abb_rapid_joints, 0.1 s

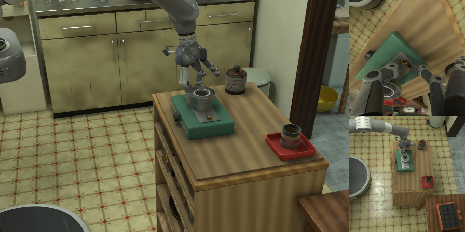R joints 26 56 28 85 -60 52 -24, 708 -119 91, 9 -15 -98, 83 55 0, 18, tips 0 -22 176, 30 122 159, 0 20 178, -30 125 157. Torso joints 833. Camera 64 -1343 803, 36 78 -51, 91 -42 0
MoveAbsJ [26.2,56.2,28.5,84.7,-59.9,52.4,-23.9], vmax, fine, tool0;
g_MoveTo 18.0;
Set_thumb [0.0,-21.6,175.8];
Set_index [30.3,122.3,159.1];
Set_middle [0.0,19.6,178.3];
Set_ring [-30.3,125.0,156.7];
Set_torso [832.6];

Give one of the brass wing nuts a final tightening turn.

MoveAbsJ [24.7,56.5,27.0,83.5,-58.7,53.8,-18.3], vmax, fine, tool0;
g_MoveTo 18.2;
Set_thumb [0.0,-21.9,175.9];
Set_index [30.3,125.3,156.2];
Set_middle [0.0,19.6,178.5];
Set_ring [-30.3,125.1,156.9];
